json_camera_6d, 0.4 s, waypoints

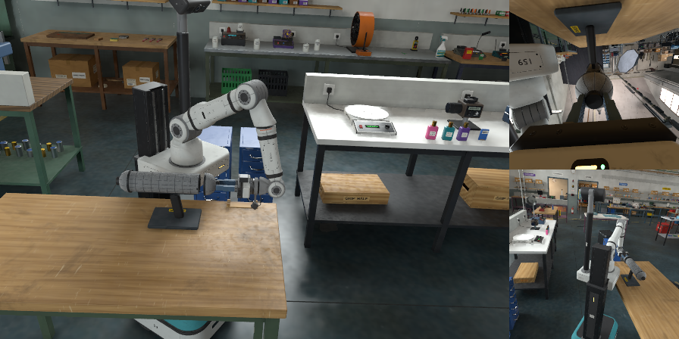R -139 61 1535, -100 -4 -3, 0 47 -88, 32. Base. Camera 948, 5 -88 -47
{"arm": {"position": [-0.139, 0.061, 1.535], "rotation": [-0.047, 0.883, 0.466, 0.004, 0.467, -0.884], "gripper": 0.032}, "base": [0.000, 0.000, 0.000]}

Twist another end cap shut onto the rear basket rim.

{"arm": {"position": [-0.142, 0.060, 1.533], "rotation": [-0.048, 0.883, 0.466, 0.005, 0.467, -0.884], "gripper": 0.000}, "base": [0.000, 0.000, 0.000]}
